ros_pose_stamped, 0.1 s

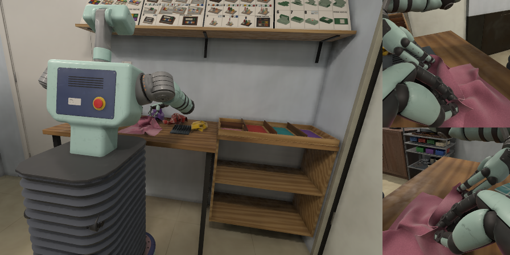R 494 -56 887, -65 0 -76, 0 100 0, 0, tips 13 36 103, 17 46 104, 3 47 103. L 494 66 885, -64 0 -77, 0 100 0, 0, tips 13 -36 102, 18 -45 104, 3 -45 103. Base. Camera -650 -471 1158, 95 13 -27, 15 -99 6
right_pose: {position: {x: 0.4943, y: -0.0562, z: 0.8866}, orientation: {x: 0.000, y: -0.939, z: -0.001, w: 0.345}}
right_gripper: {position: 0.0000}
right_thumb: {thumb_x: 0.0129, thumb_y: 0.0365, thumb_z: 0.1025}
right_index: {index_x: 0.0175, index_y: 0.0463, index_z: 0.1039}
right_middle: {middle_x: 0.0033, middle_y: 0.0465, middle_z: 0.1031}
left_pose: {position: {x: 0.4941, y: 0.0661, z: 0.8845}, orientation: {x: -0.002, y: -0.939, z: 0.000, w: 0.343}}
left_gripper: {position: 0.0000}
left_thumb: {thumb_x: 0.0129, thumb_y: -0.0361, thumb_z: 0.1022}
left_index: {index_x: 0.0183, index_y: -0.0450, index_z: 0.1042}
left_middle: {middle_x: 0.0032, middle_y: -0.0450, middle_z: 0.1032}
base: {forward: 0.0000, left: 0.0000, turn_left: 0.000}

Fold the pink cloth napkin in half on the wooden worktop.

right_pose: {position: {x: 0.4979, y: -0.0561, z: 0.8870}, orientation: {x: 0.000, y: -0.940, z: -0.001, w: 0.341}}
right_thumb: {thumb_x: 0.0140, thumb_y: 0.0454, thumb_z: 0.0988}
right_index: {index_x: 0.0175, index_y: 0.0402, index_z: 0.1019}
right_middle: {middle_x: 0.0034, middle_y: 0.0459, middle_z: 0.1028}
left_pose: {position: {x: 0.4977, y: 0.0661, z: 0.8859}, orientation: {x: -0.002, y: -0.941, z: 0.000, w: 0.339}}
left_gripper: {position: 0.0001}
left_thumb: {thumb_x: 0.0141, thumb_y: -0.0457, thumb_z: 0.0983}
left_index: {index_x: 0.0173, index_y: -0.0377, index_z: 0.1013}
left_middle: {middle_x: 0.0035, middle_y: -0.0439, middle_z: 0.1027}
base: {forward: 0.0001, left: 0.0000, turn_left: 0.000}
